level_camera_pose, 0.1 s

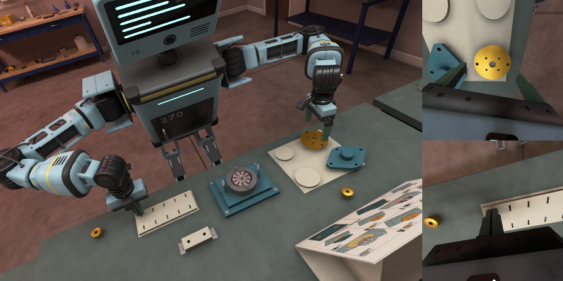R -349 643 404, 0 100 0, 93 0 38, 2. L 297 598 661, 0 100 0, -17 0 99, 110. Base. Camera 676, -11 67 74, 99 16 0
R413661351500600500593500538002 L574649415500600500483500599110 B500500500

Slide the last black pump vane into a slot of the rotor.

R413660351500600500593500538000
